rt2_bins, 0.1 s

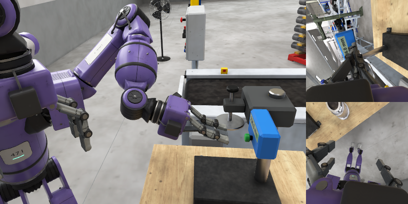R 486 50 1345, 0 0 -100, 0 -100 0, 128. L 541 465 1229, 67 66 -33, -24 -24 -94, 0. Camera 880 29 1621, -73 49 -47, 58 81 -7

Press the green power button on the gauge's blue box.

0 128 128 128 128 128 128 0 120 121 130 125 131 129 175
